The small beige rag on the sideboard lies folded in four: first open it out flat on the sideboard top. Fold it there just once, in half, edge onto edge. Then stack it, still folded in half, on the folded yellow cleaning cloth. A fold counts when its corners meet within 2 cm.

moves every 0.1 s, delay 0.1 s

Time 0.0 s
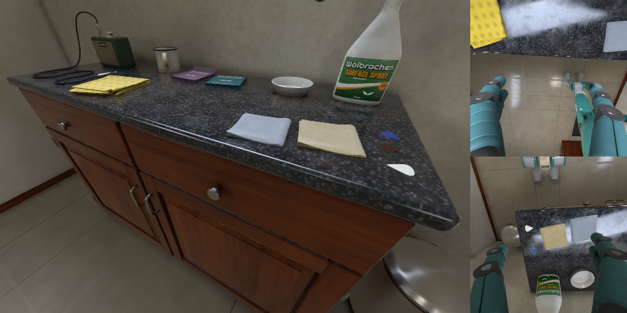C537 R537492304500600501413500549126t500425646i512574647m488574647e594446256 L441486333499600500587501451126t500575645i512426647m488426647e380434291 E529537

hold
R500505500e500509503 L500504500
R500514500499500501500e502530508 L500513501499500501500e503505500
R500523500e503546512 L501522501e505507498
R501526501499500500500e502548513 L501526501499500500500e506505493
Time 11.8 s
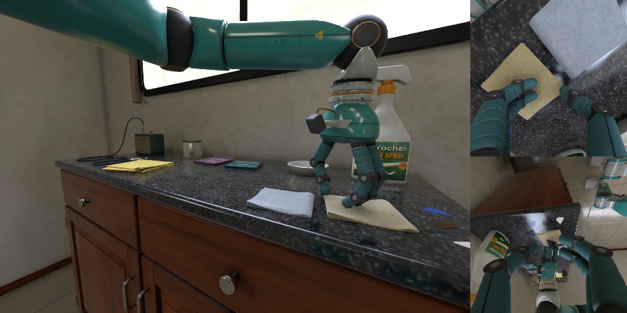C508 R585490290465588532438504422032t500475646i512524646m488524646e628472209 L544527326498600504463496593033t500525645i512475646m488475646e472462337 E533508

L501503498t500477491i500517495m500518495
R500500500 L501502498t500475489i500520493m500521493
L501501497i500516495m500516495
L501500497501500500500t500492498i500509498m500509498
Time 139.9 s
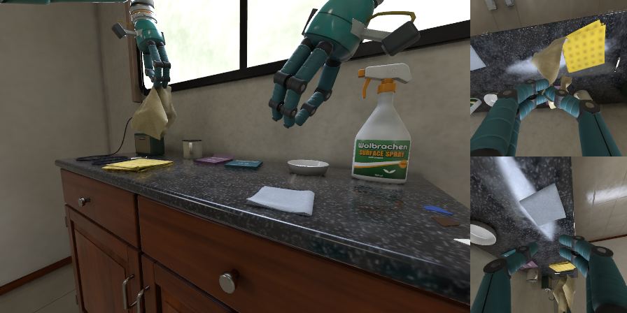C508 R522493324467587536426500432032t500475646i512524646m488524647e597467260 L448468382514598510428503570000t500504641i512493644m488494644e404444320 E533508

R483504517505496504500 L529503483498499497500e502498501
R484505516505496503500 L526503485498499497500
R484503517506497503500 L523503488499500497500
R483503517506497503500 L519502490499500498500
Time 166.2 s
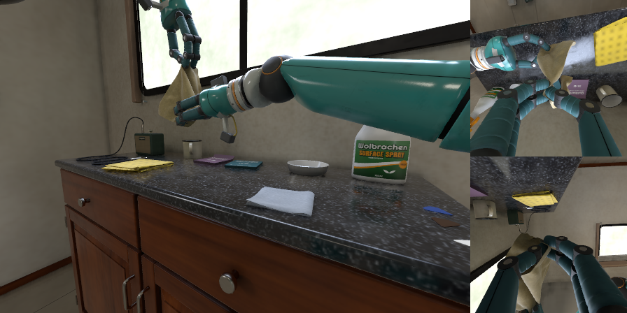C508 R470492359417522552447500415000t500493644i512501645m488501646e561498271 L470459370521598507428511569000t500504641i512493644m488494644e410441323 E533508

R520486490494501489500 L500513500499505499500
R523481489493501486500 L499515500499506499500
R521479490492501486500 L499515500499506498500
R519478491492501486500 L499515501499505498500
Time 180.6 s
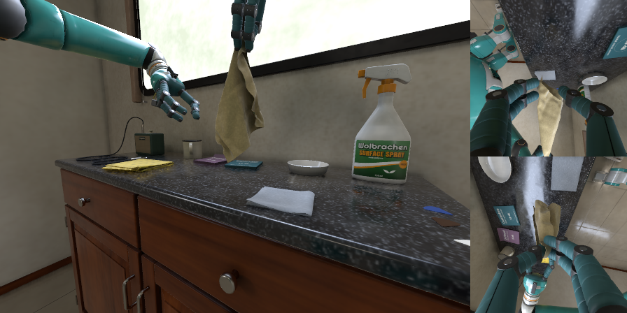C508 R504458343477595522467514407000t500494644i512501645m488501646e547436270 L470490367555573458560501580030t500524645i512477647m488477646e405453324 E533508

R500500500502490498500 L507499500498504498500
R500500500502489498500 L507499499499505498500
R500500500504486497500 L509499499498507498500
R500500500505484496500 L513499499498509498500
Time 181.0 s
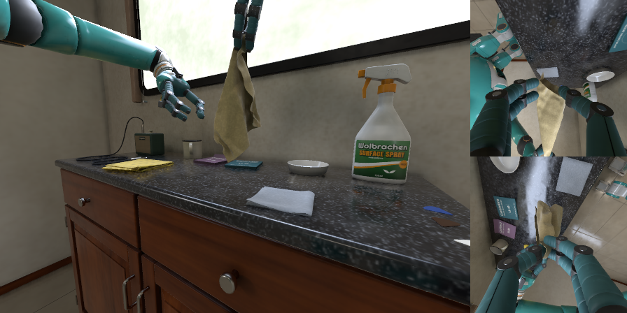C508 R504458343476595522484518403000t500494643i512501645m488501646e547437270 L473489367553570453565502576030t500524645i512477647m488477646e409455327 E533508

R501500500505483496500 L514499499497509497500
R500500500504483496500 L513499498497509497500
R500500500504483496500 L513499498497509497500
R499500500504484497500 L513498498497510497500
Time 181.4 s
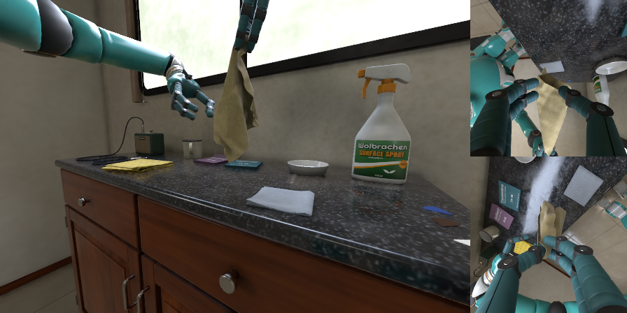C508 R504458343476594523510526404000t500494643i512500645m488501646e548437270 L478489366549566442575502566030t500524645i512477647m488477646e417457332 E533508

R500500500504486497500 L514498498497510497500
R501500500503487497500 L514499498498509498500
R500500500502491498500 L511500498498507498500e520499505
R499500500502494499500 L509500498498506498500e519491504
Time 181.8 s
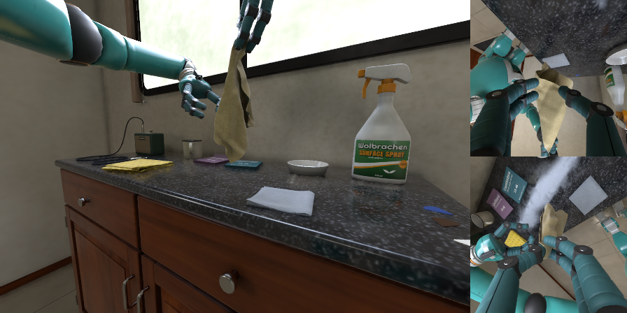C508 R505458343476594522531529410000t500495643i512500645m488501646e548437270 L484488365542561433584501554030t500524645i512477647m488477646e427459336 E533508

R500500500502496499500 L508499499498506498500e520485501
R501500500501497500500 L506498500499504499500e516486500
Le507492499
hold
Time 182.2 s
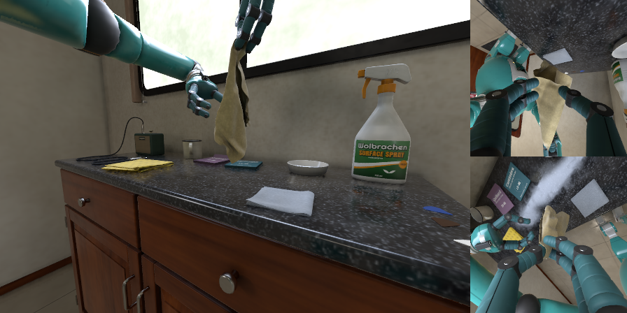C508 R504458343475594523537531412000t500495643i512500645m488501646e548437270 L487487365539559429587500549030t500524645i512477647m488477646e435454337 E533508

hold
L500500500
hold
hold
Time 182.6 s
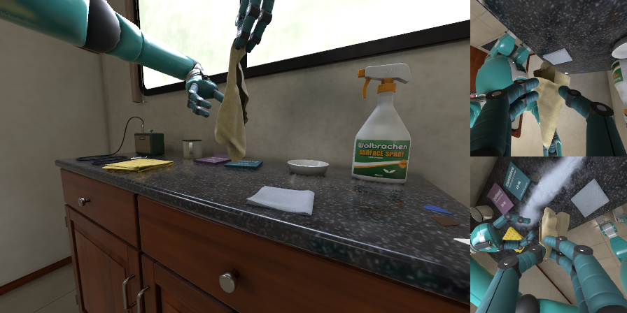C508 R504458343475594523537531412000t500495643i512500645m488501646e548437270 L487487365539559429587500549030t500524645i512477647m488477646e436454337 E533508

hold
hold
hold
hold
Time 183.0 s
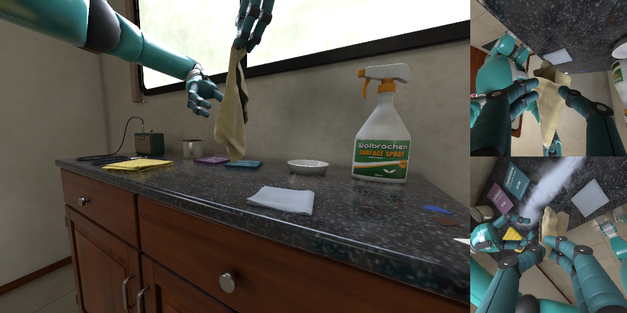C508 R504458343475594523537531412000t500495643i512500645m488501646e548437270 L487487365539559429587500549030t500524645i512477647m488477646e436454337 E533508

hold
hold
hold
hold
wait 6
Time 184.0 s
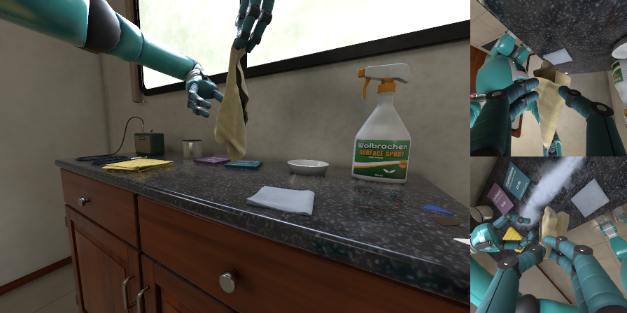C508 R504458343475594523537531412000t500495643i512500645m488501646e548437270 L487487365539559429587500549030t500524645i512477647m488477646e436454337 E533508

hold
hold
hold
hold
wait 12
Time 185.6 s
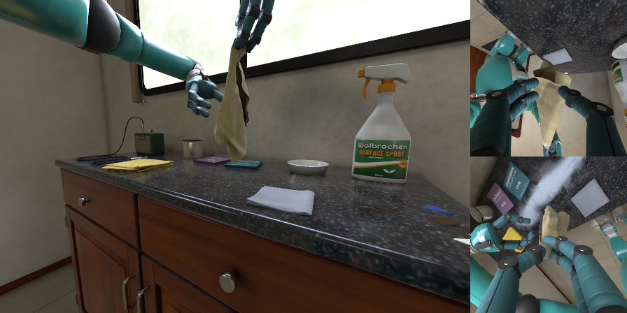C508 R504458343475594523537531412000t500495643i512500645m488501646e548437270 L487487365539559429587500549030t500524645i512477647m488477646e436454337 E533508

hold
hold
hold
hold
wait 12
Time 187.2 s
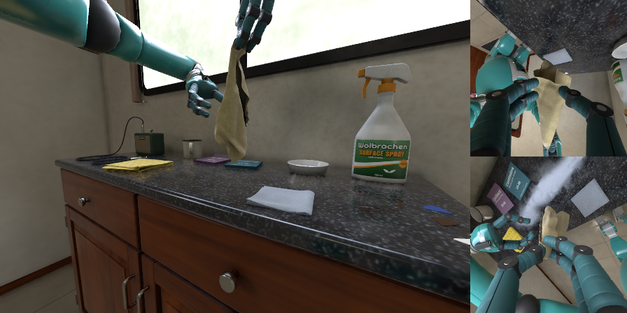C508 R504458343475594523537531412000t500495643i512500645m488501646e548437270 L487487365539559429587500549030t500524645i512477647m488477646e436454337 E533508

hold
hold
hold
hold
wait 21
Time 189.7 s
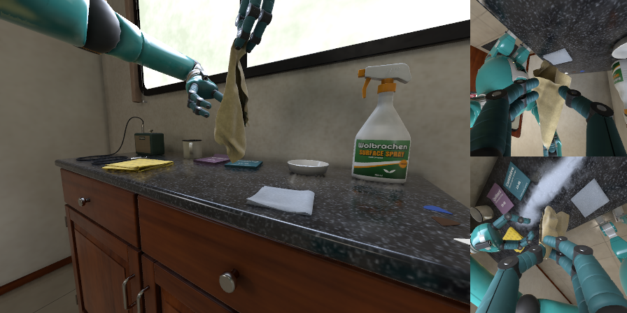C508 R504458343475594523537531412000t500495643i512500645m488501646e548437270 L487487365539559429587500549030t500524645i512477647m488477646e436454337 E533508

hold
hold
hold
hold
hold
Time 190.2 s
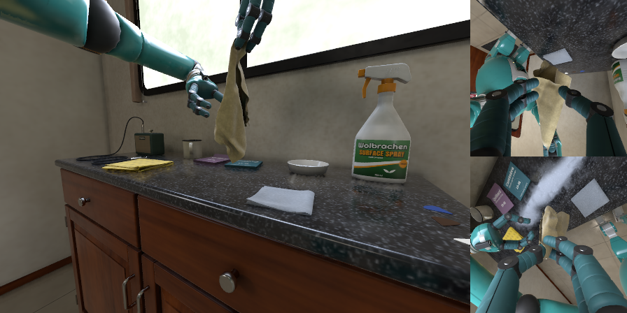C508 R504458343475594523537531412000t500495643i512500645m488501646e548437270 L487487365539559429587500549030t500524645i512477647m488477646e436454337 E533508

hold
hold
hold
hold
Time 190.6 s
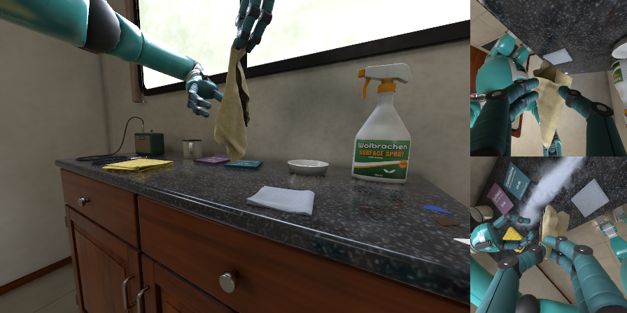C508 R504458343475594523537531412000t500495643i512500645m488501646e548437270 L487487365539559429587500549030t500524645i512477647m488477646e436454337 E533508

hold
hold
hold
hold
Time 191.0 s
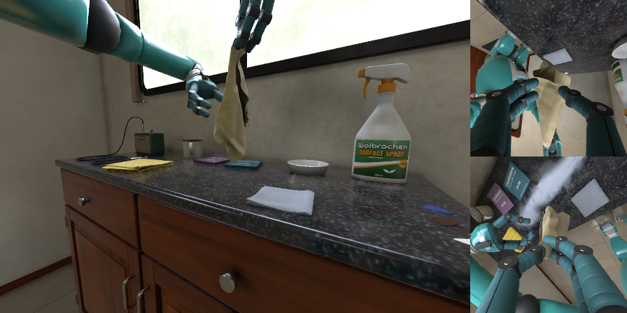C508 R504458343475594523537531412000t500495643i512500645m488501646e548437270 L487487365539559429587500549030t500524645i512477647m488477646e436454337 E533508

hold
hold
hold
hold
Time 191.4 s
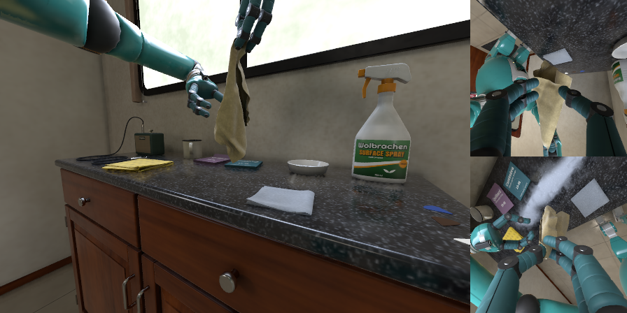C508 R504458343475594523537531412000t500495643i512500645m488501646e548437270 L487487365539559429587500549030t500524645i512477647m488477646e436454337 E533508

hold
R500500499504498495500 L496501500500498500500
R500500499509497490500e513496498 L492502501500496500500
R500500499511496488500 L490502501500496500500
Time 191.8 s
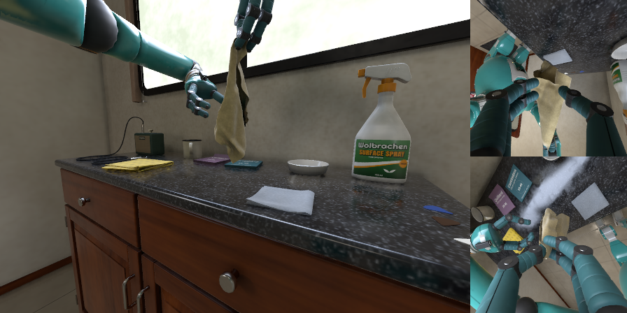C508 R504458343479594526540533414000t500495643i512500645m488501647e549437270 L486488365540559430586501550030t500524645i512477647m488477646e434454337 E533508

R501500499511496488500 L491502501501496500500
R501500500511496488500 L491502501500495500500
R501500499510496487500 L491501501500495500500
R500500499510497487500 L491502501500495500500
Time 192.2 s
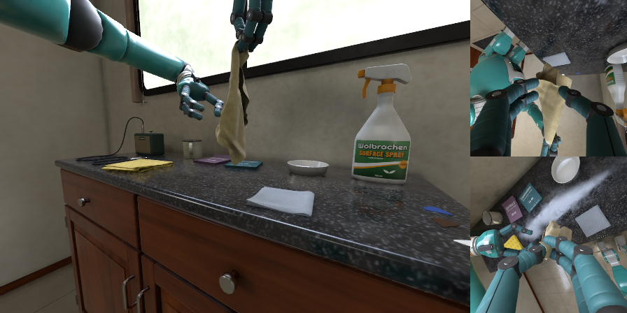C508 R505458343495591541551538423000t500495643i512500645m488502647e554436269 L482489365545559433583500556030t500524645i512477647m488477646e429453335 E533508

R500500499510497487500 L492502501500496500500
R501500500510496487500 L495501501
R501500500509496487500
R501501499509497486500t500522487
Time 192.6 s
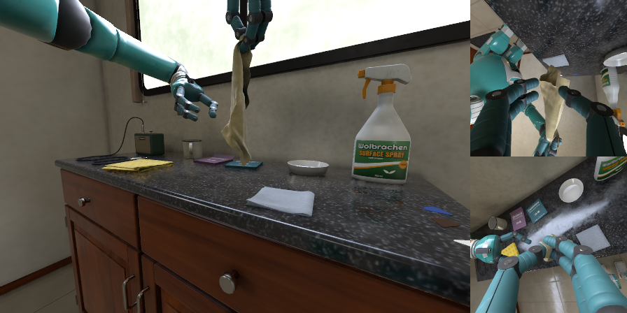C508 R506458343510583555563538432000t500495643i512500645m488502647e556434268 L479489366548559435580500560030t500524645i512477647m488477646e424453334 E533508

R500501499509497486500
R500501499508497487500
R501501500507498487500e496492496
R501501500507499488500
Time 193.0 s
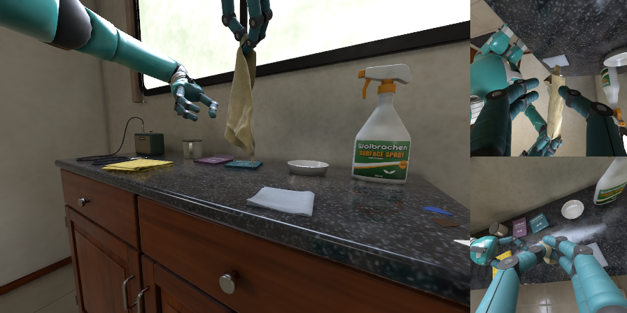C508 R506458343523572565573532439000t500495643i512500645m488502647e555432268 L479489366548559435580500560030t500524645i512477647m488477646e424453334 E533508

R500500500506498490500
R500500499505498492500
R501500500504499494500
R500500500
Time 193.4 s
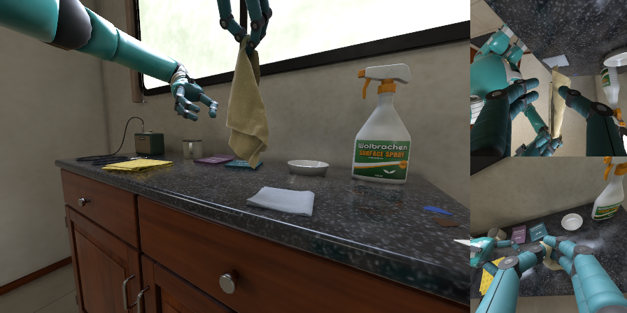C508 R507458343531562572578526444000t500495643i512500645m488502647e554430266 L479489366548559435580500560030t500524645i512477647m488477646e424453334 E533508

hold
hold
hold
hold
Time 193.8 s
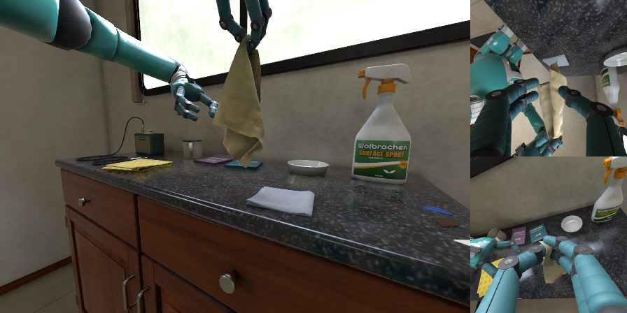C508 R507458343532561573579526444000t500495643i512500645m488502647e554430266 L479489366548559435580500560030t500524645i512477647m488477646e424453334 E533508

hold
hold
hold
hold
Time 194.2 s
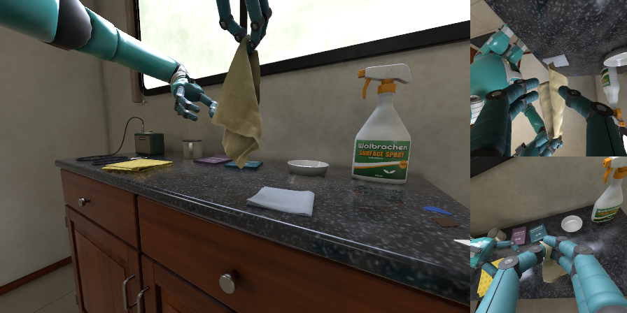C508 R507458343532561573579526444000t500495643i512500645m488502647e554430266 L479489366548559435580500560030t500524645i512477647m488477646e424453334 E533508

hold
hold
hold
hold
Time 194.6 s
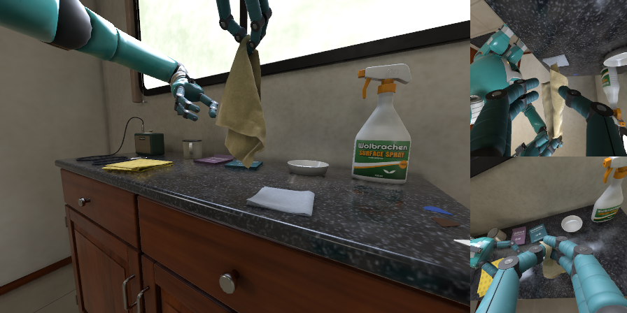C508 R507458343532561573579526444000t500495643i512500645m488502647e554430266 L479489366548559435580500560030t500524645i512477647m488477646e424453334 E533508

hold
hold
hold
hold
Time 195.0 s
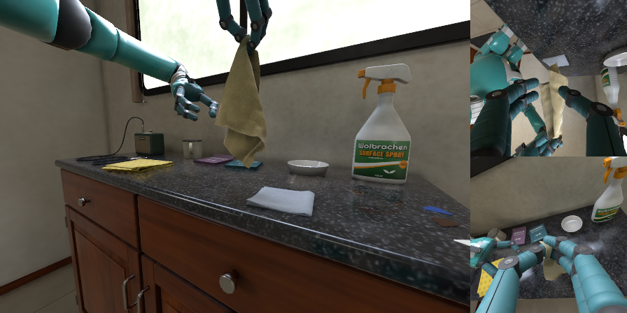C508 R507458343532561573579526444000t500495643i512500645m488502647e554430266 L479489366548559435580500560030t500524645i512477647m488477646e424453334 E533508

hold
hold
hold
hold
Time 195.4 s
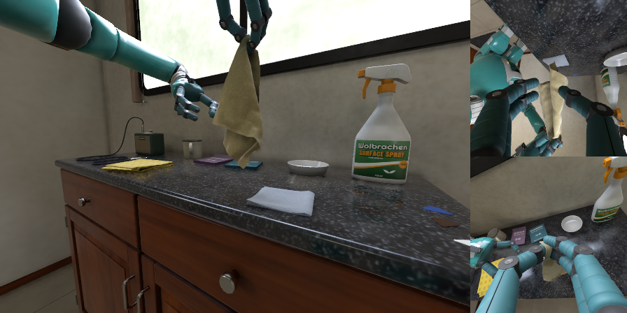C508 R507458343532561573579526444000t500495643i512500645m488502647e554430266 L479489366548559435580500560030t500524645i512477647m488477646e424453334 E533508

hold
hold
hold
hold
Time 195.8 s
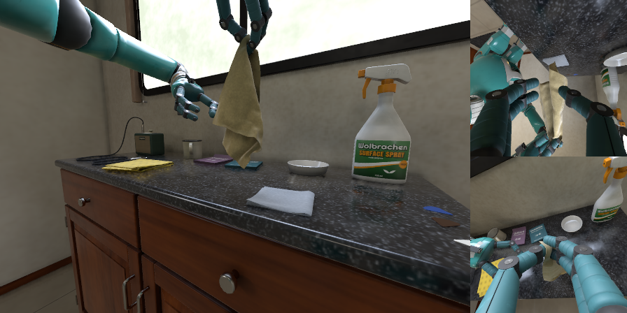C508 R507458343532561573579526444000t500495643i512500645m488502647e554430266 L479489366548559435580500560030t500524645i512477647m488477646e424453334 E533508

hold
hold
hold
hold
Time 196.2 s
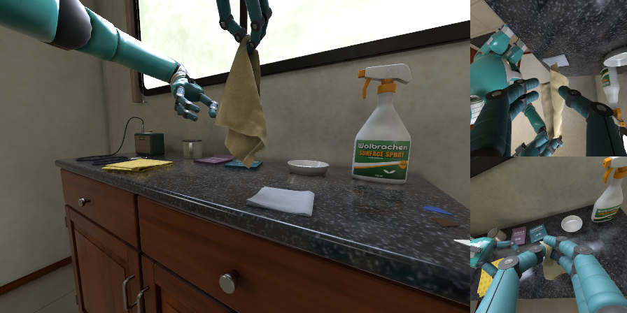C508 R507458343532561573579526444000t500495643i512500645m488502647e554430266 L479489366548559435580500560030t500524645i512477647m488477646e424453334 E533508

hold
hold
hold
hold
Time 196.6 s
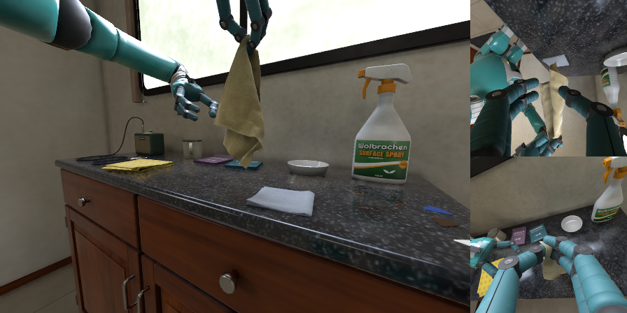C508 R507458343532561573579526444000t500496643i512500645m488502647e554430266 L479489366548559435580500560030t500524645i512477647m488477646e424453334 E533508

hold
hold
L501500491499495498500
L502499483498491497500t500497499i500503499m500502499
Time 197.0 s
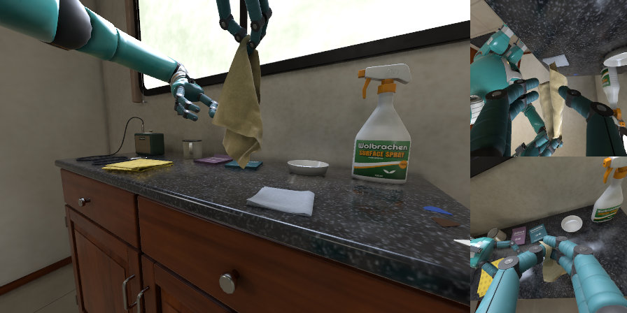C508 R507458343532561573579526444000t500496643i512500645m488502647e554430266 L480489365549559435580500560030t500524645i512477647m488477646e424453334 E533508

L501498479497489497500t500499500i500501500m500501500
L502499479497489496500t500496499i500504499m500503500
L503499479496490496500t500492498i500507499m500506499
L502499479496490497500t500501501i500499501m500499501
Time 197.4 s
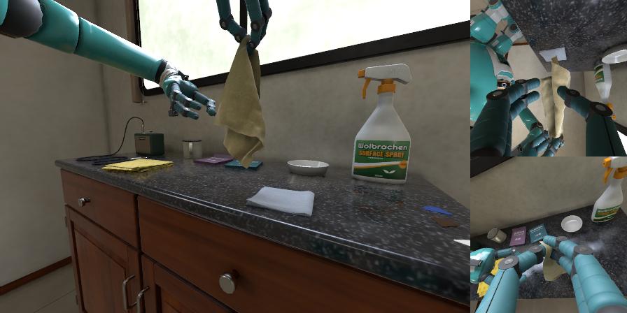C508 R507458343532561573579526444000t500496643i512500645m488502647e554430266 L481489356562553442569499572024t500521644i512480646m488479646e410452327 E533508

L502499479497490497500i500497501m500498501
L502499481497490496500
L501499488
L500499496499498499500
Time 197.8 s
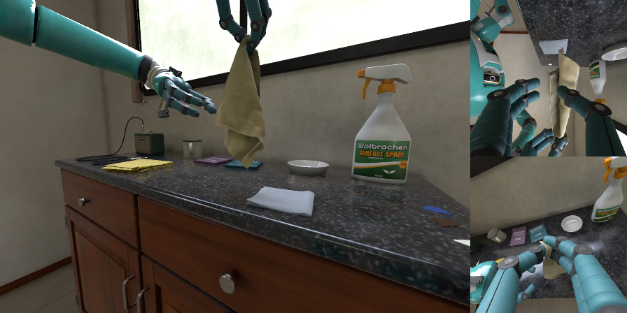C508 R507458343532561573579526444000t500496643i512500645m488502647e554430266 L482488348572547449558500582027t500522646i512479647m488478647e398451318 E533508

hold
L500500501
hold
hold
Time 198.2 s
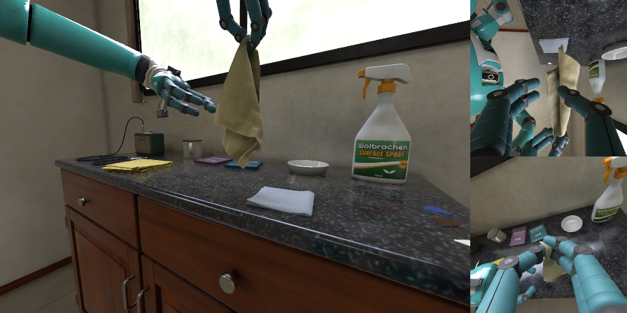C508 R507458343532561573579526444000t500496643i512500645m488502647e554430266 L482488347572547449557500582027t500523646i512478647m488478647e397451317 E533508

hold
hold
hold
hold
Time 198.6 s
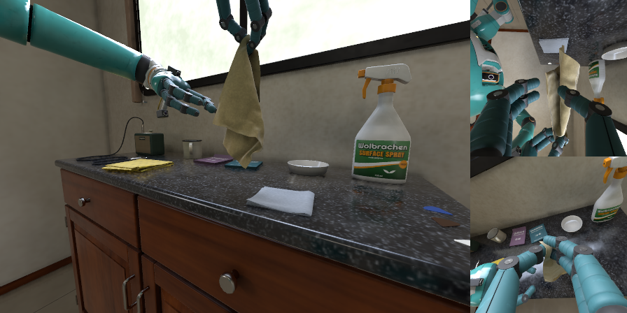C508 R507458343532561573579526444000t500496643i512500645m488502647e554430266 L482488347572547449557500582027t500523646i512478647m488478647e397451317 E533508

hold
hold
hold
hold
